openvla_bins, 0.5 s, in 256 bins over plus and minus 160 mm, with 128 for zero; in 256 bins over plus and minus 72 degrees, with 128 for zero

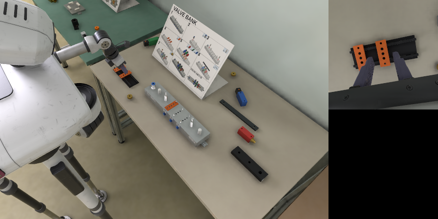R -214 -211 1245, 25 42 88, 62 62 -47, 40. Base. Camera 937, 0 -60 -80

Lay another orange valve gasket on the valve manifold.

132 136 147 128 129 129 92 128 128 128
